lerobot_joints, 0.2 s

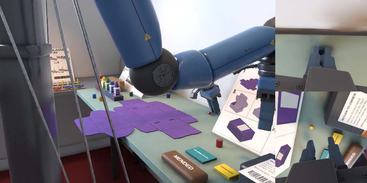R joints -17 17 93 0 -110 53, 510 -83 146, -1 0 -100, -58 -82 0, 30. L joints 22 11 74 3 -61 -6, 561 399 20, 40 12 -91, 28 -96 0, 11. Torso joints 709. Base. Camera 173 -623 366, 2 97 -24, 100 -2 -1
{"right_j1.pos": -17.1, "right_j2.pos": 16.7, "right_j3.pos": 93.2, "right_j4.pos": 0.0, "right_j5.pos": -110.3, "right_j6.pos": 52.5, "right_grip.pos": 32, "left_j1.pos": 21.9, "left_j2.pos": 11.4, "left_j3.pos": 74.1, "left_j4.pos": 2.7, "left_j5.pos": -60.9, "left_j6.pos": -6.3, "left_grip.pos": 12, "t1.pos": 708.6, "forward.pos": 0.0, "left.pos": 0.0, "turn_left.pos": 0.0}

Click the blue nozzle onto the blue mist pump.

{"right_j1.pos": -17.1, "right_j2.pos": 16.7, "right_j3.pos": 93.2, "right_j4.pos": 0.0, "right_j5.pos": -110.3, "right_j6.pos": 52.5, "right_grip.pos": 32, "left_j1.pos": 21.9, "left_j2.pos": 11.4, "left_j3.pos": 74.6, "left_j4.pos": 2.7, "left_j5.pos": -61.4, "left_j6.pos": -6.3, "left_grip.pos": 0, "t1.pos": 708.6, "forward.pos": 0.1, "left.pos": 0.0, "turn_left.pos": 0.0}
